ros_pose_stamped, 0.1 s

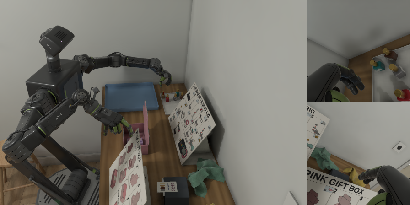R 452 -298 333, 21 0 -98, 98 0 21, 96, tips 15 -12 123, 23 106 124, 6 106 125, -10 40 66, -21 39 60. L 511 536 107, -13 12 -98, -66 -75 0, 36, tips 15 -22 124, 24 -73 125, 6 -73 125, -10 -40 66, -21 -39 60. Base. Camera 784 -1213 1142, -16 81 -56, 98 21 3
right_pose: {position: {x: 0.4525, y: -0.2979, z: 0.3325}, orientation: {x: 0.702, y: 0.704, z: 0.074, w: 0.075}}
right_gripper: {position: 0.0960}
right_thumb: {thumb_x: 0.0151, thumb_y: -0.0123, thumb_z: 0.1230}
right_index: {index_x: 0.0233, index_y: 0.1056, index_z: 0.1243}
right_middle: {middle_x: 0.0061, middle_y: 0.1062, middle_z: 0.1253}
right_ring: {ring_x: -0.0097, ring_y: 0.0398, ring_z: 0.0664}
right_little: {little_x: -0.0210, little_y: 0.0388, little_z: 0.0598}
left_pose: {position: {x: 0.5110, y: 0.5357, z: 0.1069}, orientation: {x: -0.933, y: 0.349, z: 0.082, w: 0.032}}
left_gripper: {position: 0.0359}
left_thumb: {thumb_x: 0.0147, thumb_y: -0.0216, thumb_z: 0.1243}
left_index: {index_x: 0.0239, index_y: -0.0725, index_z: 0.1250}
left_middle: {middle_x: 0.0063, middle_y: -0.0726, middle_z: 0.1255}
left_ring: {ring_x: -0.0096, ring_y: -0.0403, ring_z: 0.0657}
left_little: {little_x: -0.0210, little_y: -0.0388, little_z: 0.0596}
base: {forward: 0.0000, left: 0.0000, turn_left: 0.000}

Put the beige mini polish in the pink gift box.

right_pose: {position: {x: 0.4525, y: -0.2980, z: 0.3325}, orientation: {x: 0.702, y: 0.704, z: 0.074, w: 0.075}}
right_thumb: {thumb_x: 0.0149, thumb_y: -0.0119, thumb_z: 0.1231}
right_index: {index_x: 0.0226, index_y: 0.1056, index_z: 0.1242}
right_middle: {middle_x: 0.0054, middle_y: 0.1062, middle_z: 0.1253}
right_ring: {ring_x: -0.0097, ring_y: 0.0399, ring_z: 0.0664}
right_little: {little_x: -0.0213, little_y: 0.0387, little_z: 0.0602}
left_pose: {position: {x: 0.5111, y: 0.5338, z: 0.1012}, orientation: {x: -0.933, y: 0.349, z: 0.082, w: 0.032}}
left_gripper: {position: 0.0362}
left_thumb: {thumb_x: 0.0149, thumb_y: -0.0221, thumb_z: 0.1244}
left_index: {index_x: 0.0239, index_y: -0.0726, index_z: 0.1250}
left_middle: {middle_x: 0.0062, middle_y: -0.0727, middle_z: 0.1254}
left_ring: {ring_x: -0.0097, ring_y: -0.0403, ring_z: 0.0658}
left_little: {little_x: -0.0208, little_y: -0.0388, little_z: 0.0596}
base: {forward: 0.0001, left: 0.0000, turn_left: 0.000}
